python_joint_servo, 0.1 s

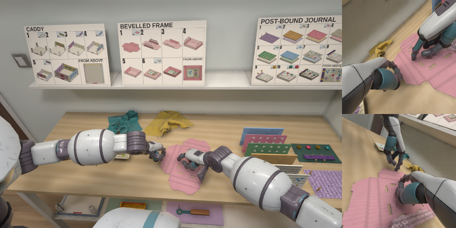R joints 55 64 -65 110 61 -32 2, 604 -239 804, 7 9 -99, 72 68 11, 0, tips 44 96 117, 40 138 149, 7 50 80. L joints 75 29 -83 109 33 -78 65, 603 -53 827, -14 5 -99, -95 26 15, 0, tips 45 -96 117, 36 -135 150, 8 -50 80. Torso joints 511. Base. Camera 35 -251 1653, 75 13 -65, 13 -99 -5
right.servo_j([0.967, 1.124, -1.136, 1.925, 1.066, -0.553, 0.029])
right.gripper.move(0.000)
right.move_thumb(0.044, 0.096, 0.117)
right.move_index(0.040, 0.138, 0.149)
right.move_middle(0.007, 0.050, 0.080)
left.servo_j([1.302, 0.502, -1.445, 1.900, 0.579, -1.367, 1.139])
left.gripper.move(0.000)
left.move_thumb(0.045, -0.096, 0.117)
left.move_index(0.036, -0.135, 0.150)
left.move_middle(0.008, -0.050, 0.080)
torso.move(0.511)
base.move(0.000, 0.000, 0.000)

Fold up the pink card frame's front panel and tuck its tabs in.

right.servo_j([0.988, 1.091, -1.152, 1.909, 1.043, -0.643, 0.039])
right.move_index(0.042, 0.130, 0.152)
left.servo_j([1.324, 0.496, -1.435, 1.905, 0.636, -1.362, 1.085])
left.move_thumb(0.045, -0.096, 0.118)
left.move_index(0.050, -0.137, 0.148)
base.move(0.000, 0.000, 0.001)
